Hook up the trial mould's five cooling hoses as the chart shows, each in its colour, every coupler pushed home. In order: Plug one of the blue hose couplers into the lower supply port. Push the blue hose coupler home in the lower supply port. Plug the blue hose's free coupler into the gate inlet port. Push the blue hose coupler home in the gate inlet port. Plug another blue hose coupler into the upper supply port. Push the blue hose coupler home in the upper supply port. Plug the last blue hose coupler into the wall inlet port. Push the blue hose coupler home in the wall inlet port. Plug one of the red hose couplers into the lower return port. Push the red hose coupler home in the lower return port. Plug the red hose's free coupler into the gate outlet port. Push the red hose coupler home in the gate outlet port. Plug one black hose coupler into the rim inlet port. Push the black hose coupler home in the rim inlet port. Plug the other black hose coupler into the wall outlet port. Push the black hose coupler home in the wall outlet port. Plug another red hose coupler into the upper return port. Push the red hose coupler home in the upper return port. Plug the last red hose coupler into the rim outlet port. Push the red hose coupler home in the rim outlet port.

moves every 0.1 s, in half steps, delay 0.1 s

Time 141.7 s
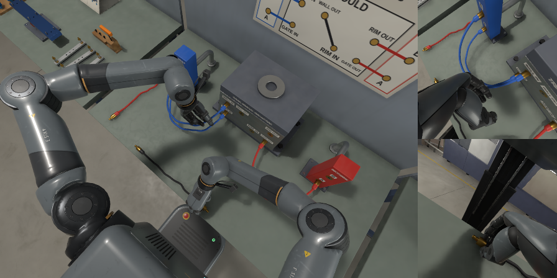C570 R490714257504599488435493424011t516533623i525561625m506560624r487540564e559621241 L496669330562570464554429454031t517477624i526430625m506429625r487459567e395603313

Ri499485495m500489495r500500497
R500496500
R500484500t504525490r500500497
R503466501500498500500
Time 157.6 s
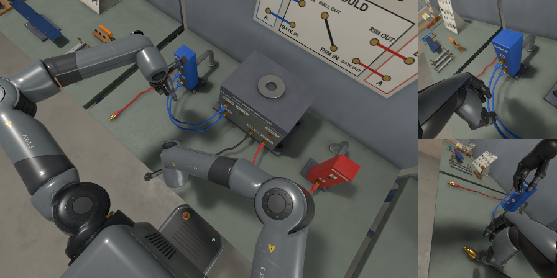C570 R460704305488599505489493599030t517523624i526570625m506570624r487540566e533601253 L461669359529593478553465423031t517477624i526430625m506429625r487459567e386598305

R506524489
R504510494 L499500498
hold
hold
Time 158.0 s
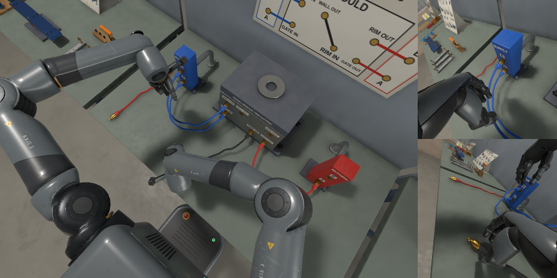C570 R461708303488599506489493599030t517523624i526570625m506570624r487540566e533605253 L461669359529593478553465423031t517477624i526430625m506429625r487459567e386598305

hold
R498502501t500501500i500498500m500499500
R496506500500504500500t501510498i500495499m500496499r500500499
R495510498500506500500t500504500i500496500m500496500r500501500
R496510500500506500500t501512497i500494498m500494498r500500499
R496510500500506500500t499498501i500499501m500499501r500500501
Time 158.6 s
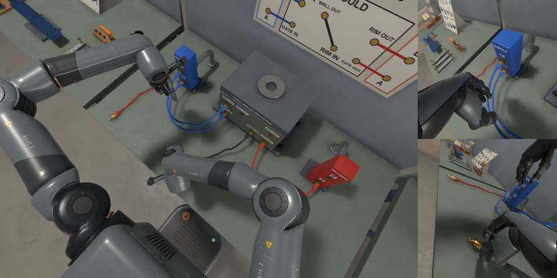C570 R460709303488599506491493599021t517529623i525567624m506567624r487540566e533606253 L461669359529593478553465423031t517477624i526430625m506429625r487459567e385598305

R495510498500506500500t500507498i500496499m500496499r500500499
R496510500500506500500t499495501i500503501m500502501r500500501
R498510501t500496501i500502500
R500510500m500502501e504518500
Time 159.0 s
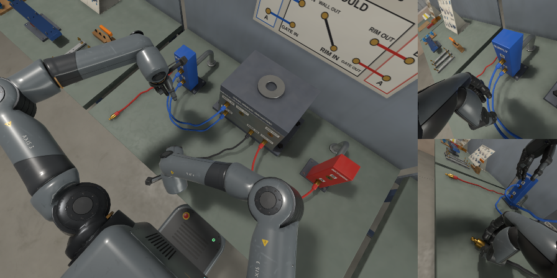C570 R459712303489599506496493600014t517533622i525563624m506564624r487540566e531608254 L461669359529593478553465423031t517477624i526430625m506429625r487459567e385598305

R500510500e513524499
R502510499e511520500
R502512499e506516499
R500500500
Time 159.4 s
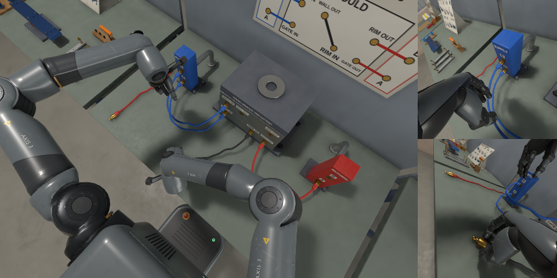C570 R459714303489599506496493600022t517528624i525566624m506566625r487540567e532612254 L461669359529593478553466423031t517477624i526430625m506429625r487459567e386597305

R500500500
hold
hold
hold
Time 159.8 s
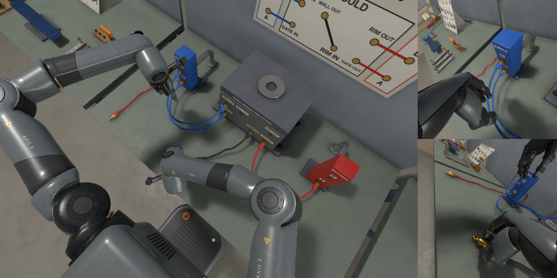C570 R459714303489599506496494600022t517528624i525566624m506566625r487540567e533613254 L461669359529593478553465423031t517477624i526430625m506429625r487459567e385598305

hold
Rt500501500m500499500
Rt500505500i500496500m500495500
Rm500495500
Rt500505500i500496500m500495500
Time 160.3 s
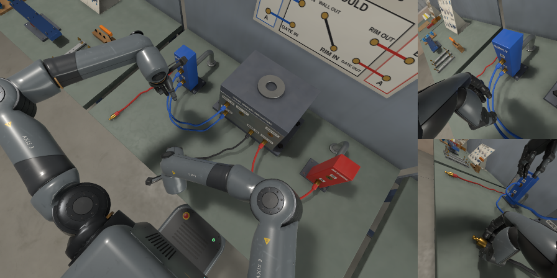C570 R459714303489599506496494600020t517529624i525566624m506565625r487540567e533613254 L461669359529593478553465423031t517477624i526430625m506429625r487459567e385598305

Rt500499500m500499500
Rt501515495i499493498m500493497r500500498
Rt503528488i499487495m500487493r500500497
Rt505537482i499482493m500482491
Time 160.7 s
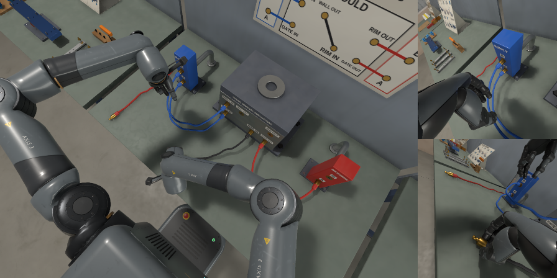C570 R459714303489599506496494600014t517531624i525563625m506561625r487540566e533613254 L461669359529593478553465423031t517477624i526430625m506429625r487459567e385598305

Rr500500497
Ri499482493r500500497
Rt504527488i499485494m500486493
R500492500t504524491i499487495m500487494r500500497
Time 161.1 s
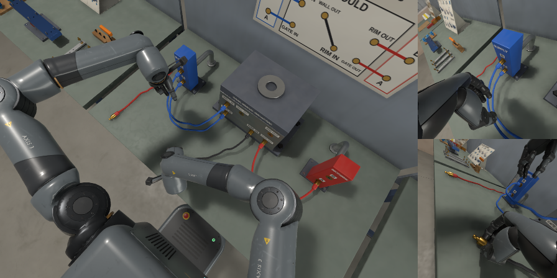C570 R459714303489599506496493600011t516534623i525563624m506561624r487540562e533613254 L461669359529593478553465423031t517477624i526430625m506429625r487459567e385598305

R500480500
R503458501500504500500r500500497
R507434501498508501500
R512426503492522501500
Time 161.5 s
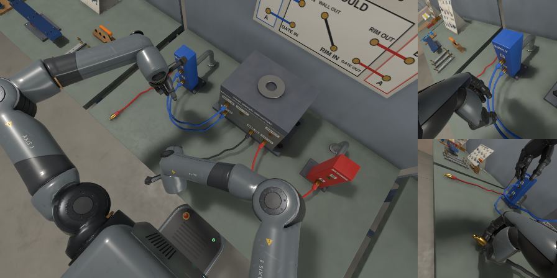C570 R459709303489599506497493600011t517533623i525563624m506560624r487540559e534610253 L461669359529593478553465423031t517477624i526430625m506429625r487459567e385598305

R517428508486540502500t503526489i499486495r500501499
R521436508482548503500t504530487i499484494m500486493
R521446508480552504500t504533484i499482493m500484492r500501499
R524452509481552506500t505534483i498481493m500483491r500501499
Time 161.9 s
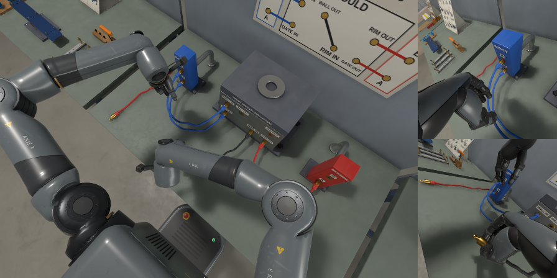C570 R463694304488599500523503597011t517534623i525563624m506560624r487541558e536602252 L461669359529593478553465423031t517477624i526430625m506429625r487459567e385598305

R526454510482552508500r500501499
R531454511483554512500r500501499
R531456511484554513500
R533460510484552513500t505530486i499483493m500485492
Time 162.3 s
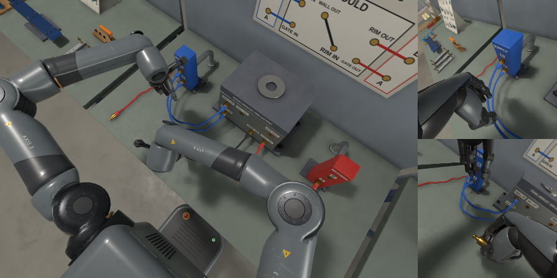C570 R468684306479598493558518580011t517534623i525563624m506560624r487542557e538600251 L461669359529593478553465423031t517477624i526430625m506429625r487459567e385598305

R535462511487552515500t505533483i498481492m500483491r500501500
R540466511489552516500t505530486i499483493m500485492
R542468512490552517500t504524490i499486495m500488494
R547474512492552517500
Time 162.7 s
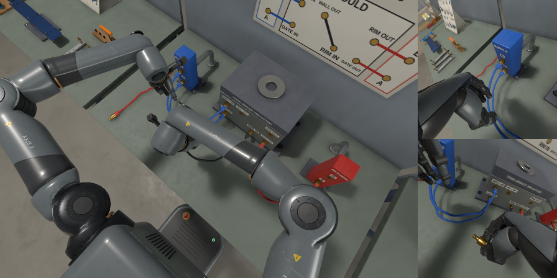C570 R475675309466594495581532549011t517534623i525563624m506560624r486543556e542600249 L461669359529593478553465423031t517477624i526430625m506429625r487459567e385598305

R549482512493552518500
R550490511495552519500
R551496513497552519500
R551502513500552520500
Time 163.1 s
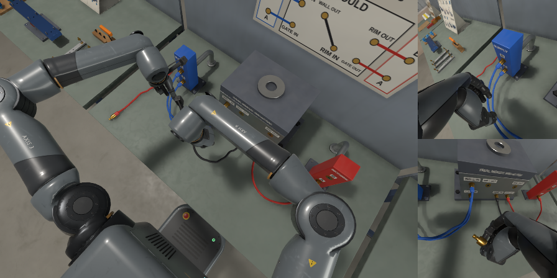C570 R485671312453588507588546512011t517534623i525563624m506560624r486543556e550602246 L461669359529593478553465423031t517477624i526430625m506429625r487459567e385598305

R551504513502552519500
R551508513503552518500
R549512512506552519500
R549516512508552518500
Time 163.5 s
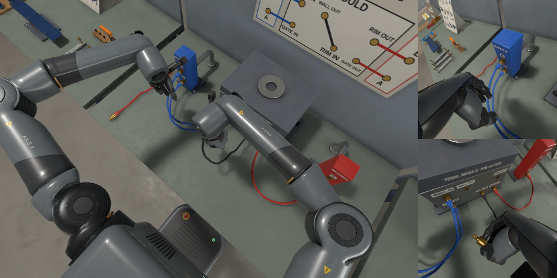C570 R496671315448581528579558479011t517534623i525563624m506560624r486543556e558605242 L461669359529593478553465423031t517477624i526430625m506429625r487459567e385598305

R550522511509552516500
R551534517508542514500
R552542525507530510500
R542538526504518505500
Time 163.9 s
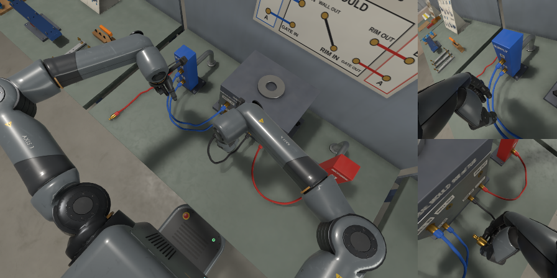C570 R507676319453572551559569458011t517534623i525563624m506560624r486543556e565610236 L461669359529593478553465423031t517477624i526430625m506429625r487459567e385598305

R527528521
R512516512t504527488i499484494m500487493
Rt503524490i499486495m500488494
R499500498t503524491
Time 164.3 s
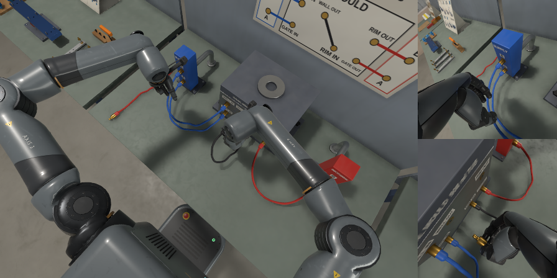C570 R514683324456570556554571454011t517534623i525563624m506560624r486543556e565614236 L462669359529593478553465423031t517477624i526430625m506429625r487459567e385598305

hold
hold
hold
hold
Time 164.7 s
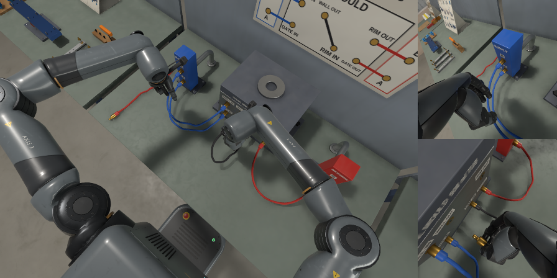C570 R514683324456570556554571454011t517533623i525563624m506560624r486543556e565615236 L461669359529593478553465423031t517477624i526430625m506429625r487459567e385598305

R515498513503494497500
R530496528507490495500
R537498536506492498500
R536500537
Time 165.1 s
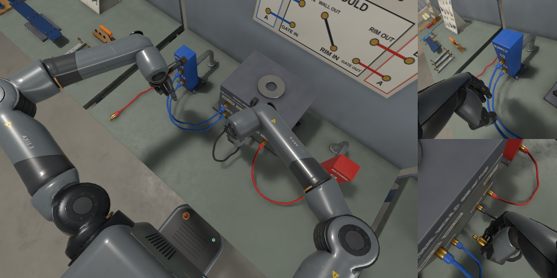C570 R518683328455569556558571459011t517533623i525563624m506560624r486543556e565615236 L461669359529593478553465423031t517477624i526430625m506429625r487459567e385598305

R526500530
R518498521t504526489
R508498509t503525490
Rt503524490m500489495
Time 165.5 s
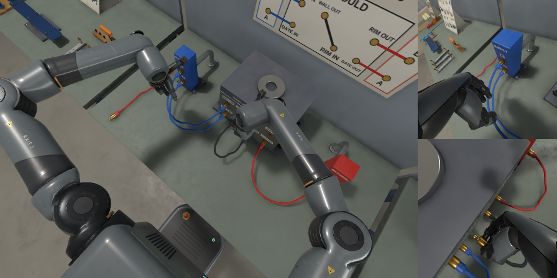C570 R523683334454569556558571460011t517533623i525563624m506560624r486543556e563616238 L461669359529593478553465423031t517477624i526430625m506429625r487459567e385598305

hold
hold
hold
R503500503
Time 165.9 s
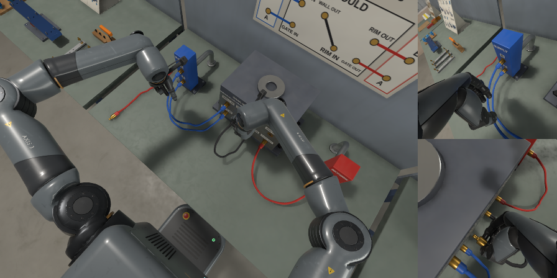C570 R523683334454569556558571460011t517534623i525563624m506560624r486543556e563616238 L462669359529593478553465423031t517477624i526430625m506429625r487459567e385598305

R506500508
R507500510
R508500508
R508500508
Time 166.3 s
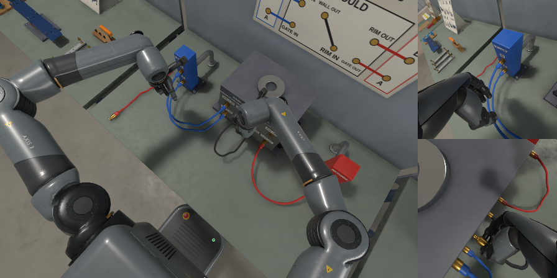C570 R525683336454569556558571460011t517534623i525563624m506560624r486543556e563616238 L461669359529593478553465423031t517477624i526430625m506429625r487459567e385598305

R508498508
R506498508t503526489i499485494m500488494
R508498509t504529487i499483493m500486493
R512498512t505532485i498481493m500485493
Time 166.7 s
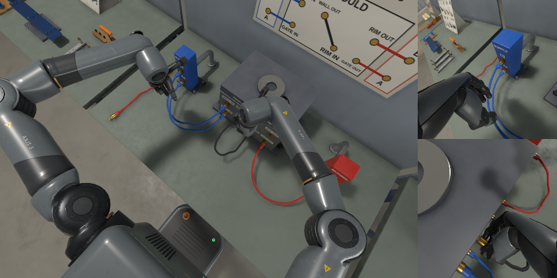C570 R526683337454569556558571459011t517534623i525563624m506560624r486543556e562617239 L461669359529593478553466423031t517477624i526430625m506429625r487459567e385598305

R513498514t505534484i498480492m500484492
hold
R501500502500500500500
R500500500
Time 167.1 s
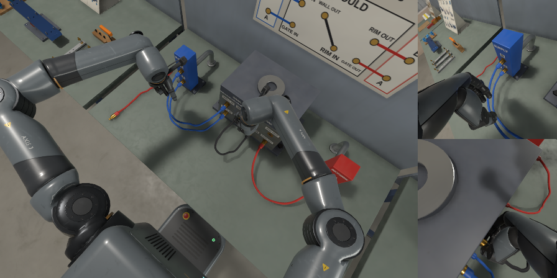C570 R527683338454569556557571459011t516534623i525563624m506560624r486543556e561617240 L461669359529593478553466423031t517477624i526430625m506429625r487459567e385598305

R501500502502500499500
hold
hold
hold
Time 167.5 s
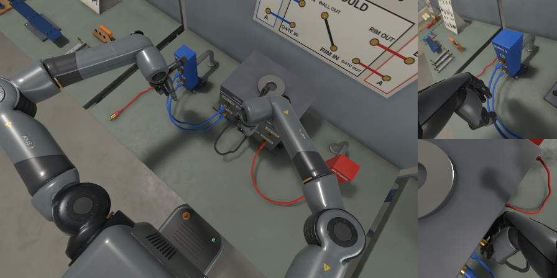C570 R526683337454569556558571460011t516534623i525563624m506560624r486543556e561617239 L461669359529593478553465423031t517477624i526430625m506429625r487459567e385598305

Rt504526489i499485494m500487494
R503498501t501509497i500495498m500495498
Rt500499500i500501500m500501500
Rt500499500i500501500m500501500
Rt500498500i500502500m500502500
Ri500502500m500502500
R499500498t500499500
R493500494
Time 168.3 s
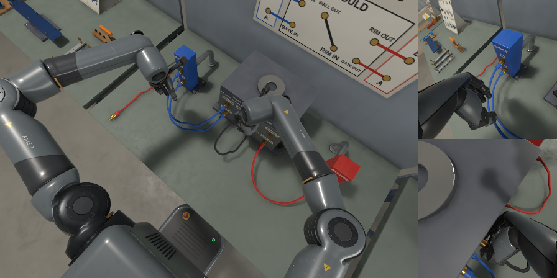C570 R527683338454569556558571460017t516531623i525566624m506564625r486543556e562617239 L461669359529593478553465423031t517477624i526430625m506429625r487459567e385598305

R485502487t500498500r500499502
R475504474494506502500i500498500r500499505
R469504468492510506500r500499505
R477502477493506505500m500501500r500499505
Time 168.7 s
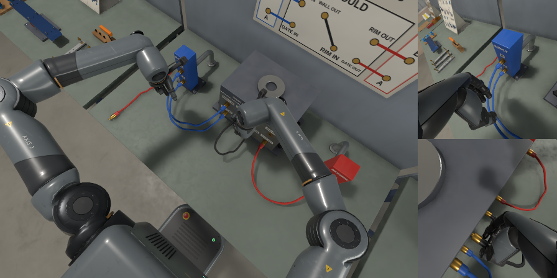C570 R523683334455570556555571456019t516530623i525566624m506564625r487542560e562617239 L461669359529593478553465423031t517477624i526430625m506429625r487459567e385598305

R492502491r500499505
Rr500499504
R500500500500500500500r500499503
Rr500499502
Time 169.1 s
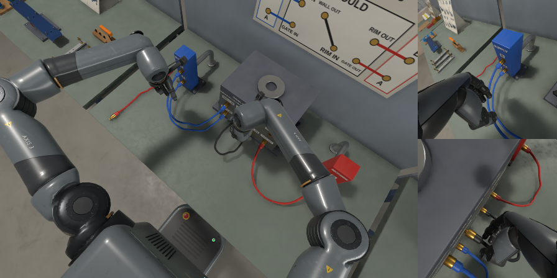C570 R521684332455570555554571454019t516529623i525565624m506565625r487541565e563617238 L461669359529593478553465423031t517477624i526430625m506429625r487459567e385598305

Rt501501501i500498501m500497500
Rt501503501i500496501m500494500
R500500500t500504500i500495500
Rt500506500i499493500m500494500
Rt500505500i499493500m500494500
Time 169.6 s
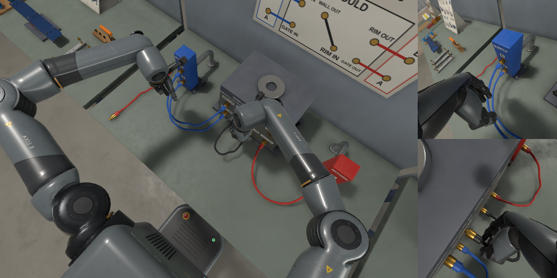C570 R521683332455570555554571454012t517532624i525561625m506560625r487540567e563617238 L461669359529593478553465423031t517477624i526430625m506429625r487459567e385598305

Rt500505500i499493500m500494500
Rt500505500i500498499m500494500
Rt500507499m500493499
Rt500503499m500492498
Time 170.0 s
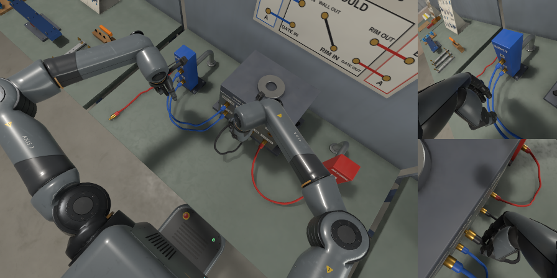C570 R521683332455570555554571454005t517535625i524557626m506555626r487540567e563617238 L462669359529593478553465423031t517477624i526430625m506429625r487459567e385598305

Rt501509497i499492498m500494497
Rt502519493i499487496m500490494r500500497
Rt502523492i499487496m500489494
Rt503524491i499487495m500488493r500500497
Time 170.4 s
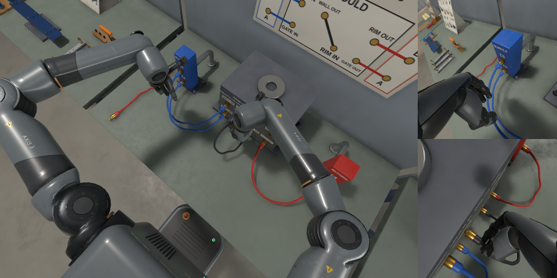C570 R521684332455570555554571454004t517534624i524556625m506554626r487540565e563617238 L462669359529593478553465423031t517477624i526430625m506429625r487459567e385598305

R504498505t502522492i499488496m500489494r500500497
R510498509r500500497
R516498513t503526490i499486495m500487493r500500497
R521498517t504530488i499484494m500485492r500500497
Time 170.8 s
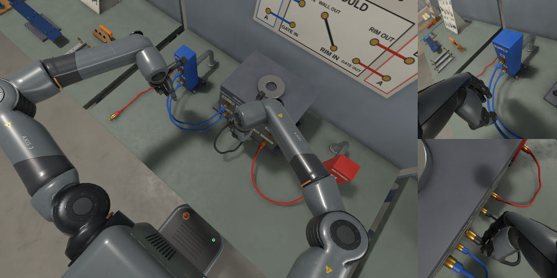C570 R521683332454570555554571454004t516534624i524556625m506554626r487540561e563617238 L461669359529593478553466423031t517477624i526430625m506429625r487459567e385598305

R524498520t504533485i499482492m500484490
R527500523t505537482i498480491m500482489r500501497
R529498522t506540480i498478490m500480488
R529498522t506541478m500480487
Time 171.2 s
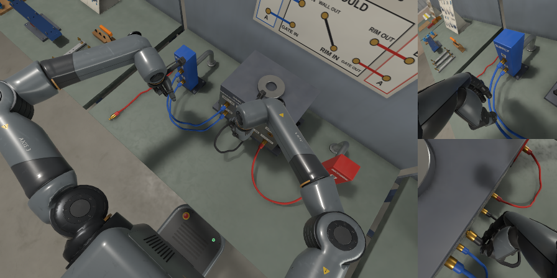C570 R522683332454570554554571454003t516535624i524555625m506554626r487541558e562617239 L461669358529593479553466423031t517477624i526430625m506429625r487459567e385598305

Rr500501499 L507504506
Ri498477489m500479487
Rr500502499 L502504506
hold
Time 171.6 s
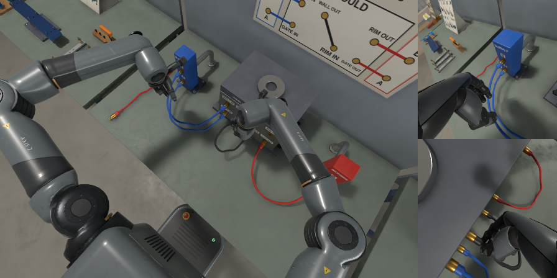C570 R523683333454570554554571454002t517536624i524556626m506554626r487542557e562617239 L461669358529593479553466423031t517477624i526430625m506429625r487459567e385598305

R518498516
R508498508
R496498502t506540479
R493498499
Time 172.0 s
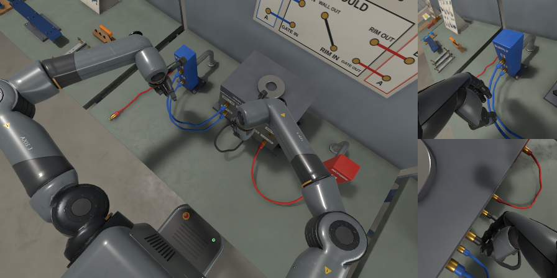C570 R523683333454570555554571454002t517536624i524556626m506554626r486543556e562617239 L461669359529593478553466423031t517477624i526430625m506429625r487459567e385598305

R493498494
hold
hold
R496498500 L486500497
